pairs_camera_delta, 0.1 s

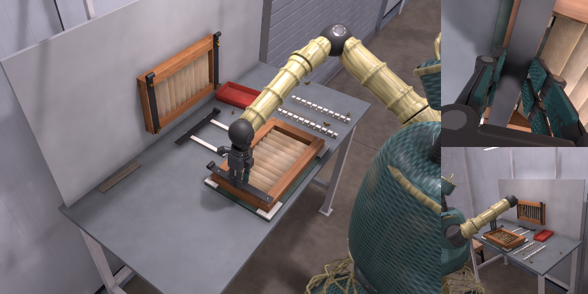R 68 121 1407, 0 72 69, 61 -55 57, 32. Base. Camera 1127, 0 -72 -69

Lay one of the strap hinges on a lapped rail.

position x=+0 y=+1 z=+0 rotation rx=+0.1 ry=-0.1 rz=+0.1 grip=-32
